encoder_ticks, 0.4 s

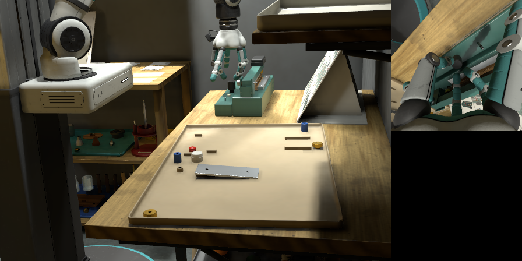R joints -44 27 103 0 50 45, 443 373 99, 1 0 -100, 100 0 1, 29, tips 0 -22 147, 112 -36 130, 13 19 147, -13 18 147, -110 -36 132. Torso joints 563. Base. Camera 762 -1355 438, -24 93 -29, 97 23 -6
1544,2353,3215,2043,2621,2558,29,0,-22,147,112,-36,130,13,19,147,-13,18,147,-110,-36,132,563,0,0,2048

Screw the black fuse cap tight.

1546,2349,3215,2049,2623,2552,29,0,-22,147,113,-36,129,13,18,147,-13,19,147,-114,-37,128,563,0,0,2048
